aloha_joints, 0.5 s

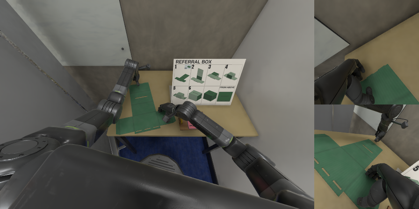R joints 35 20 -63 103 33 -61 25, 387 56 818, -9 13 -99, 72 69 2, 70, tips 15 4 125, 21 89 125, 4 90 125, -13 90 122, -28 92 108. L joints 45 12 -9 57 2 -75 28, 624 315 827, -14 -7 -99, -88 -46 16, 29, tips 16 -17 107, 16 -77 107, 6 -44 75, -10 -40 66, -21 -39 60. Torso joints 341. Base. Head 14 55. Camera 68 18 1421, 54 14 -83, 24 -97 0
[0.778, 0.217, -0.150, 0.998, 0.033, -1.313, 0.494, 0.30, 0.016, -0.017, 0.107, 0.016, -0.077, 0.107, 0.006, -0.044, 0.075, -0.010, -0.040, 0.066, -0.021, -0.039, 0.060, 0.617, 0.353, -1.100, 1.793, 0.579, -1.068, 0.441, 0.73, 0.015, 0.004, 0.125, 0.021, 0.089, 0.125, 0.004, 0.090, 0.125, -0.013, 0.090, 0.122, -0.028, 0.092, 0.108, 0.341, 0.000, 0.000, 0.000, 0.245, 0.960]

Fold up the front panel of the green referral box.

[0.782, 0.215, -0.151, 0.990, 0.032, -1.310, 0.495, 0.30, 0.016, -0.017, 0.107, 0.016, -0.077, 0.107, 0.006, -0.044, 0.074, -0.010, -0.040, 0.066, -0.021, -0.039, 0.059, 0.596, 0.352, -1.108, 1.762, 0.566, -1.029, 0.428, 0.74, 0.015, 0.004, 0.125, 0.021, 0.090, 0.125, 0.004, 0.090, 0.125, -0.012, 0.090, 0.122, -0.028, 0.093, 0.108, 0.340, 0.000, 0.000, 0.000, 0.245, 0.960]
